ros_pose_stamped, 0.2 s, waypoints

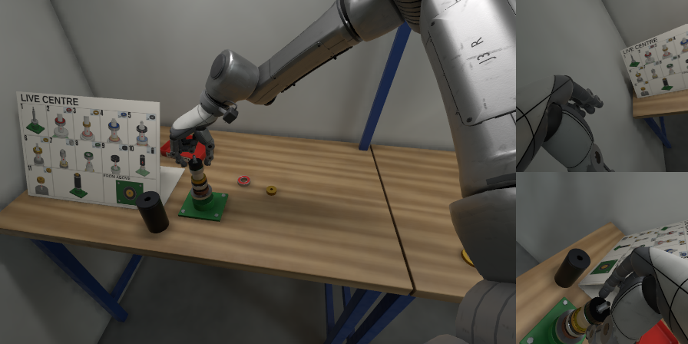R 635 -47 166, -1 -1 -100, 30 96 -1, 25, tips 14 22 134, 17 79 135, 7 47 79, -11 44 71. L 460 523 501, 0 0 -100, -100 0 0, 104, tips 9 10 133, 25 -112 135, 7 -113 135, -11 -113 131. Base. Head -20 41. Camera 134 -28 557, 70 -26 -66, -34 -94 0
right_pose: {position: {x: 0.6351, y: -0.0466, z: 0.1664}, orientation: {x: -0.150, y: -0.989, z: 0.004, w: 0.004}}
right_gripper: {position: 0.0253}
right_thumb: {thumb_x: 0.0138, thumb_y: 0.0217, thumb_z: 0.1341}
right_index: {index_x: 0.0165, index_y: 0.0792, index_z: 0.1355}
right_middle: {middle_x: 0.0072, middle_y: 0.0472, middle_z: 0.0795}
right_ring: {ring_x: -0.0105, ring_y: 0.0437, ring_z: 0.0707}
left_pose: {position: {x: 0.4601, y: 0.5227, z: 0.5011}, orientation: {x: 0.707, y: -0.707, z: -0.001, w: 0.001}}
left_gripper: {position: 0.1037}
left_thumb: {thumb_x: 0.0088, thumb_y: 0.0099, thumb_z: 0.1331}
left_index: {index_x: 0.0249, index_y: -0.1125, index_z: 0.1348}
left_middle: {middle_x: 0.0065, middle_y: -0.1126, middle_z: 0.1353}
left_ring: {ring_x: -0.0114, ring_y: -0.1132, ring_z: 0.1313}
base: {forward: 0.0000, left: 0.0000, turn_left: 0.000}
head: {pan: -0.351, tilt: 0.724}

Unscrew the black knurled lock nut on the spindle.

right_pose: {position: {x: 0.6342, y: -0.0446, z: 0.1676}, orientation: {x: -0.380, y: -0.925, z: -0.001, w: 0.004}}
right_thumb: {thumb_x: 0.0135, thumb_y: 0.0218, thumb_z: 0.1341}
right_middle: {middle_x: 0.0071, middle_y: 0.0472, middle_z: 0.0804}
right_ring: {ring_x: -0.0105, ring_y: 0.0431, ring_z: 0.0716}
left_pose: {position: {x: 0.4599, y: 0.5235, z: 0.5007}, orientation: {x: 0.707, y: -0.707, z: 0.000, w: 0.000}}
